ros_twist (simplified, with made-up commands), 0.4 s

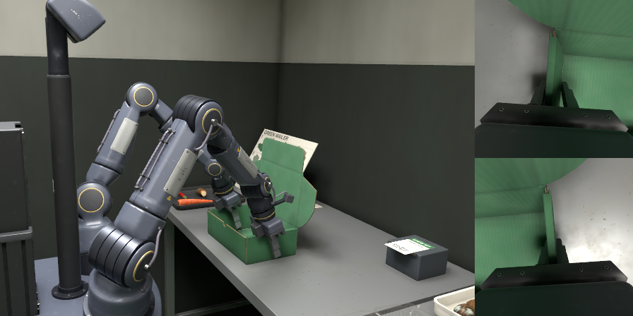R 532 -52 22, 33 1 -94, 2 -100 0, 9. L 526 201 28, 34 0 -94, 2 -100 0, 30. Base. Camera -122 -1105 559, 44 88 -20, 90 -44 2

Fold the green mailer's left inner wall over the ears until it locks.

right_twist: {linear: {x: 0.000, y: 0.000, z: 0.000}, angular: {x: 0.00, y: 0.00, z: 0.00}}
right_gripper: {position: 0.000}
left_twist: {linear: {x: -0.001, y: 0.008, z: 0.000}, angular: {x: 0.00, y: -0.01, z: -0.01}}
left_gripper: {position: 0.000}
cmd_vel: {linear: {x: 0.000, y: 0.000}, angular: {z: 0.000}}
